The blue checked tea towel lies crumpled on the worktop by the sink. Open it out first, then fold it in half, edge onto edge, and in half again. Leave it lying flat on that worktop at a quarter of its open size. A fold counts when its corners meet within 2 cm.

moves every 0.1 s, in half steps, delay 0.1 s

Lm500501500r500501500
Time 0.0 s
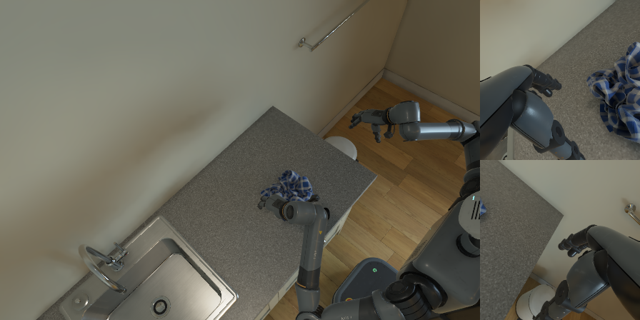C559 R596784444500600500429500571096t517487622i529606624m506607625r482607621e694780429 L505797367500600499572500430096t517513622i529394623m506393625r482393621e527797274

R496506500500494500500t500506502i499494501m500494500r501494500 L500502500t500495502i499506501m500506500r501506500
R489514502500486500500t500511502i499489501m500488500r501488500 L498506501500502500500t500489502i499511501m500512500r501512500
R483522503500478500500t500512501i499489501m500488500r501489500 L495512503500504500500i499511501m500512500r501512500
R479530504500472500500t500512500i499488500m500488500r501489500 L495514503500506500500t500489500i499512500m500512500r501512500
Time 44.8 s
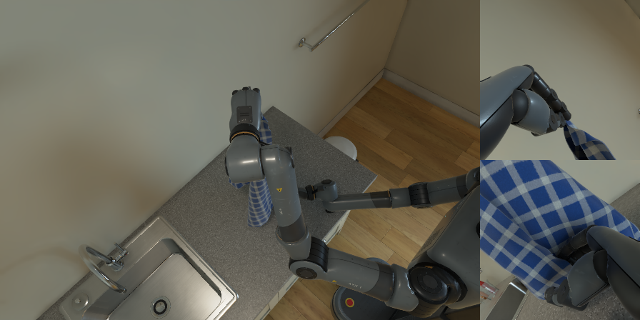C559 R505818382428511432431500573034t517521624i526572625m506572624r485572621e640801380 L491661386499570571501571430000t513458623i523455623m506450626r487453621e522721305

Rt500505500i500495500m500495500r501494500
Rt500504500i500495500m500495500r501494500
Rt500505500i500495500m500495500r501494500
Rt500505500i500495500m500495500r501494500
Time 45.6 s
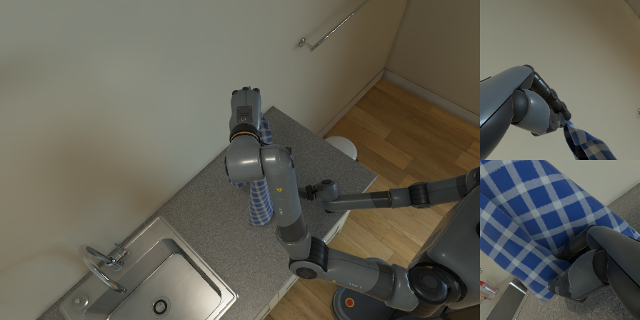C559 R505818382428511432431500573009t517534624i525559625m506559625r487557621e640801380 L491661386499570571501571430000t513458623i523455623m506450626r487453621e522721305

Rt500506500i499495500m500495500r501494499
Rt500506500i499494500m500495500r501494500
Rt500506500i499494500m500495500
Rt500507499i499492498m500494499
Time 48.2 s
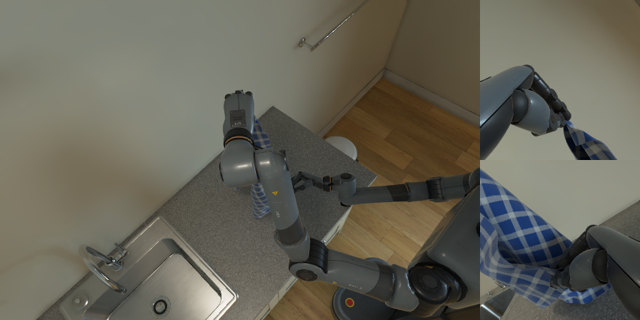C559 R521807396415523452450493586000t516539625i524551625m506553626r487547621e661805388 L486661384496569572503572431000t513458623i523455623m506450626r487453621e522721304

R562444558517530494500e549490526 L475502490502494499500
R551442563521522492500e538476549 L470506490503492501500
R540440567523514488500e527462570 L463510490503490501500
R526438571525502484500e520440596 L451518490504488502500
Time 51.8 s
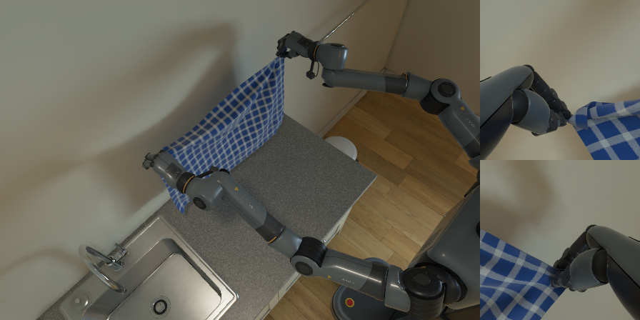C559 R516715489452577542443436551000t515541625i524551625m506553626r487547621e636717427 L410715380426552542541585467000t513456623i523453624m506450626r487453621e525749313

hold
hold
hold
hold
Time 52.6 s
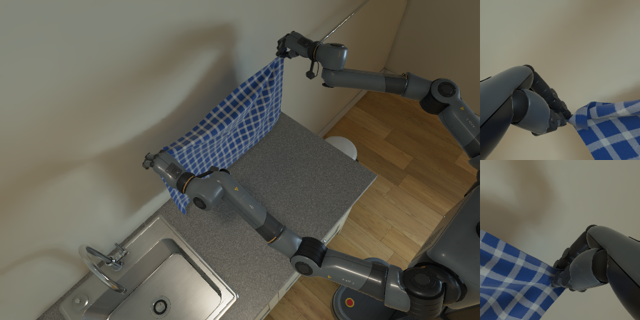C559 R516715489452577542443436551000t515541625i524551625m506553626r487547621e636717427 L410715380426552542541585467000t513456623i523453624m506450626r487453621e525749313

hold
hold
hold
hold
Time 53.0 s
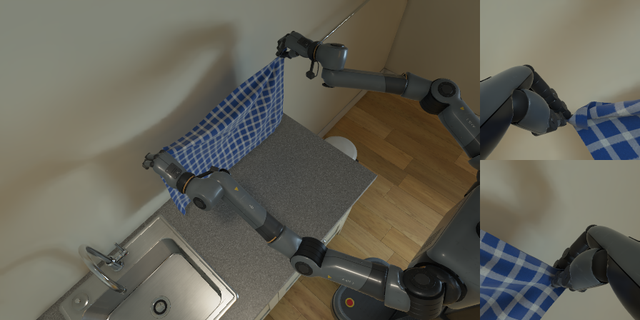C559 R516715489452577542443436551000t515541625i524551625m506553626r487547621e636717427 L410715380426552542541585467000t513456623i523453624m506450626r487453621e525749313

hold
hold
hold
hold
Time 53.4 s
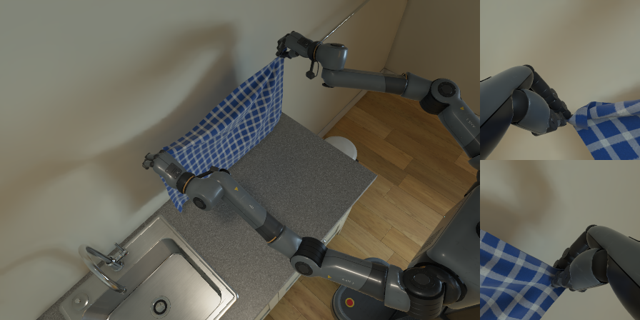C559 R516715489452577542443436551000t515541625i524551625m506553626r487547621e636717427 L410715380426552542541585467000t513456623i523453624m506450626r487453621e525749313

hold
hold
hold
hold
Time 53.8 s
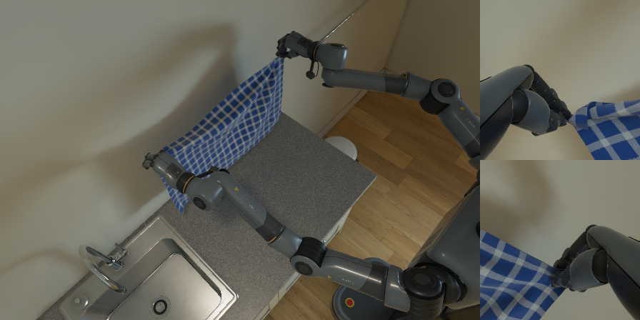C559 R516715489452577542443436551000t515541625i524551625m506553626r487547621e636717427 L410715380426552542541585467000t513456623i523453624m506450626r487453621e525749313

hold
hold
hold
hold
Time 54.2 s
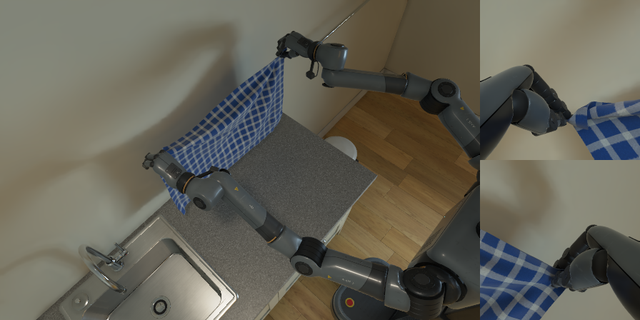C559 R516715489452577542443436551000t515541625i524551625m506553626r487547621e636717427 L410715380426552542541585467000t513456623i523453624m506450626r487453621e525749313

hold
hold
hold
hold
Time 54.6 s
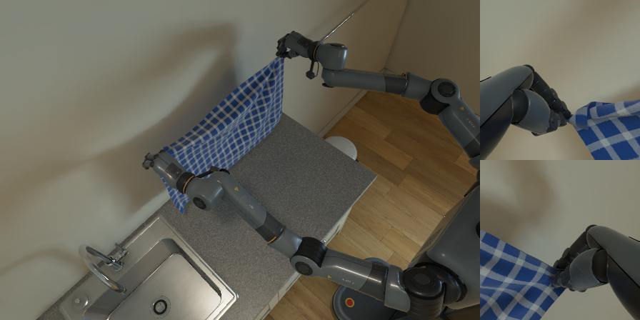C559 R516715489452577542443436551000t515541625i524551625m506553626r487547621e636717427 L410715380426552542541585467000t513456623i523453624m506450626r487453621e525749313

hold
hold
hold
R497518502499500498500 L498528501499500498500
R494538506497502495500 L496560505495500496500
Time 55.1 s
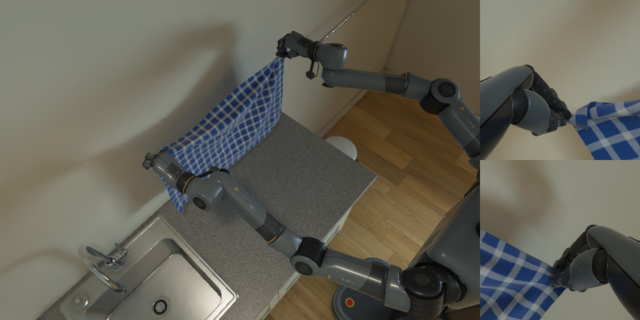C559 R516715489452577542443436551000t515541625i524551625m506553626r487547621e636717427 L410715380426552542541585467000t513456623i523453624m506450626r487453621e525749313

R493554507496502493500e492510498 L491586508493500493500
R494560506493502493500 L490596506491502489500
R503554498493500493500 L501578497489508483500
R513544487496500493500 L510552486487516480500
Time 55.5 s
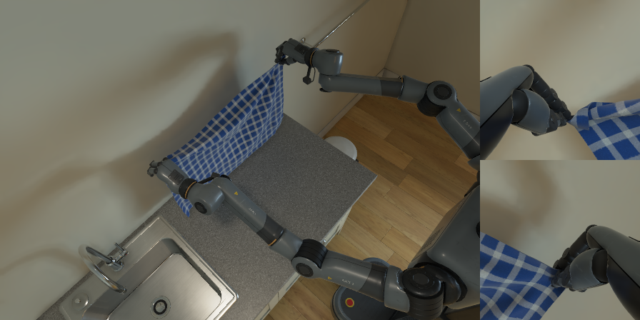C559 R514726490456580540441441554000t515541625i524551625m506553626r487547621e634719427 L409732381429558540545581463000t513456623i523453624m506450626r487453621e526754312

R522534479497500495500 L518532477485522476500
R528530473495500496500 L525528472484524475500
R541540460492500491500 L538534460481522474500
R554546447488500489500e565494521 L550542448479518473500
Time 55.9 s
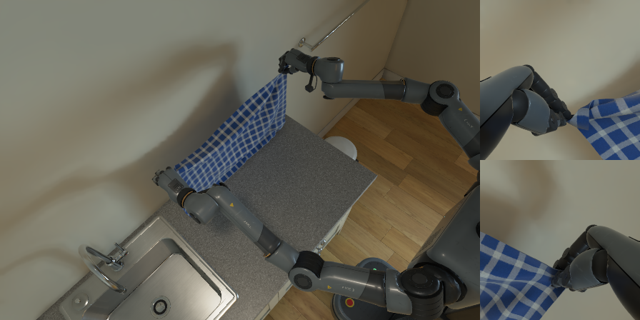C559 R518734486459583537438445556000t515541625i524551625m506553626r487547621e639722430 L412742377446573542552568449000t513456623i523453624m506450626r487453621e523753302

R563550439487500487500e570490518 L557542441479516473500
R569550433486500485500 L563542435479514473500t508469484
R569554433486500485500 L563548435480514475500
R566558435489500486500 L558552438483512477500
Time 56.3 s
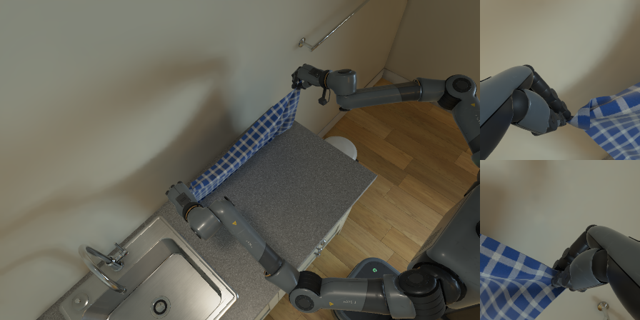C559 R531745473467590530434455560000t515541625i524551625m506553626r487547621e654721434 L425752365466587535556549433000t513456623i523453624m506449626r487453621e522759288

R560568441490500487500 L552560444488508484500
R554576447491500489500e544508503 L548564449492502491500
R553582448492500491500e539512502 L546568453493500493500
R551582449495502492500e536516501 L546570453494500494500
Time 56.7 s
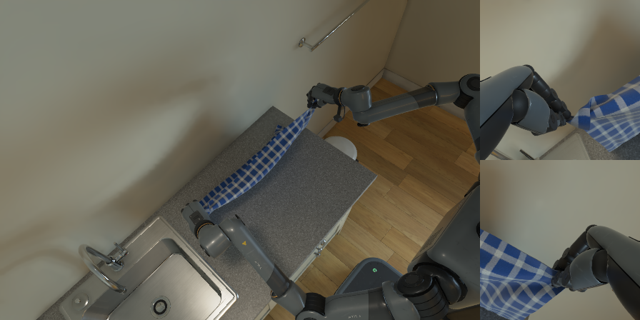C559 R545760460475594524431465563000t515541625i524551625m506553626r487547621e666723435 L437765353478593528557536426000t513456623i523453624m506449626r487453621e526767275

R551582449495502492500t507538481 L544570454494500494500
R551580449493500493500 L545570455494500494500
R552582451493500493500 L544570454495500496500
R551582449495500492500 L544572454495500496500
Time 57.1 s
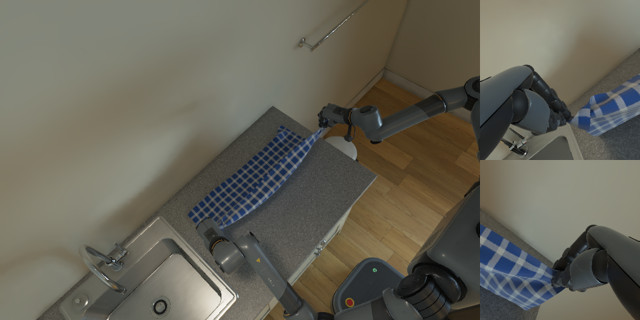C559 R556777449480596520429472565000t515541625i524551625m506553626r487547621e674727436 L447780343481595524559531425000t513456623i523453624m506449626r487453621e535777263

R551580449495500492500 L545570455494500494500
R549580450495502492500e515522498 L544570456494500494500
R549582450495502492500e515522498 L544572456494500494500e526512477
R549582450493500493500e517528497 L545570455493500497500e550516455
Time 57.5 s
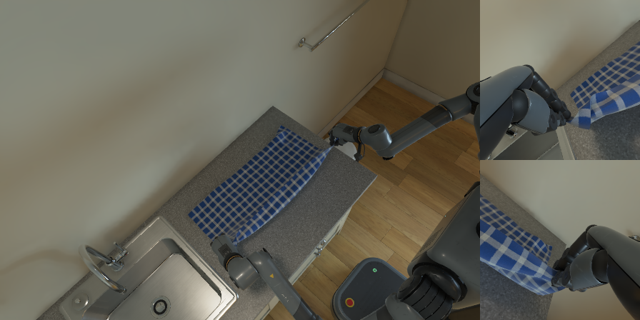C559 R568795438486598517428478566000t515542625i524551625m506553626r487547621e679733435 L458796333484597521560526424000t513456623i523453624m506449626r487453621e545784253

R551582449493500493500e518534496 L545570455494500499500
R551580449496500493500e514534496 L545570455495500496500
R549580450496502493500e510534496 L545568455494500494500
R548576452496502493500 L544568456494500494500
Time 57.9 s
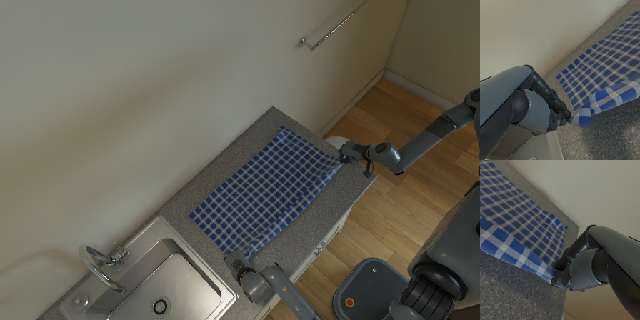C559 R579813427491599513427485567000t515542625i524551625m506553626r487547621e682740434 L467811324487598517560521423000t513456623i523453624m506449626r487453621e557788244

R542564457504504500500 L536556463
R535548466517506508500 L529542470496500498500
R534540467526508515500 L526534474496500498500
R531538467528510518500 L526532474495500496500
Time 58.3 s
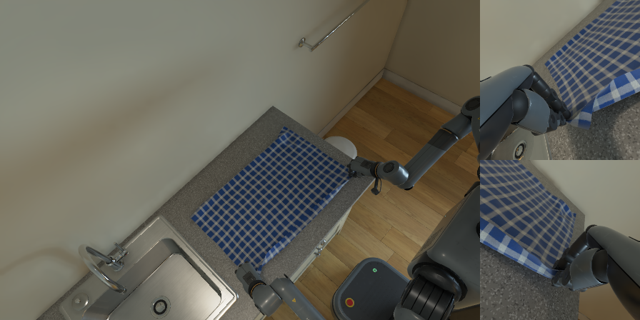C559 R588827418491598518429481568000t515542625i524551625m506553626r487547621e684750433 L476824316489598514561517422000t513456623i523453624m506449626r487453621e566789238

R529536468528510518500 L525530475
R525530472527508516500e487556482 L521526477
R515518483515506509500 L513516487499500498500
R506506494505502504500
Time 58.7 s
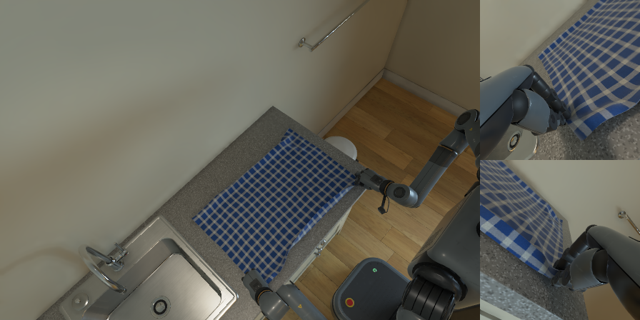C559 R594835412480590538438459567000t515542625i524551625m506553626r487547621e683763429 L481830310491599512561515422000t513456623i523453624m506449626r487453621e572790235

R500502500 L500500500
hold
hold
hold
